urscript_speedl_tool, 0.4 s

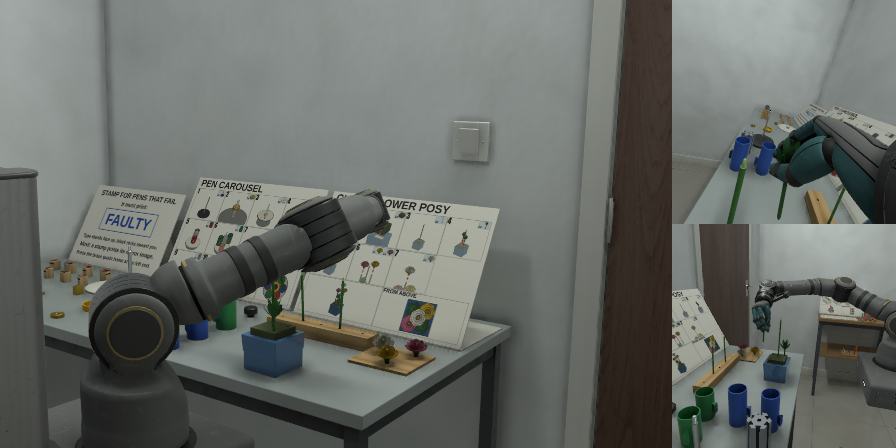R -120 301 1399, -63 78 -4, -50 -36 79, 5, tips 11 30 104, 17 48 105, 4 46 105. Base. Camera 491, 0 16 99, 100 -2 0

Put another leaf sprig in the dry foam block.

speedl(in_tool([-0.003, -0.057, 0.055, 0.00, 0.05, -0.06]), a=5)
rq_move(250)
set_thumb([0.000, 0.000, 0.000])
set_index([0.000, 0.000, 0.000])
set_middle([0.000, 0.000, 0.000])
set_base([0.000, 0.000, 0.000])
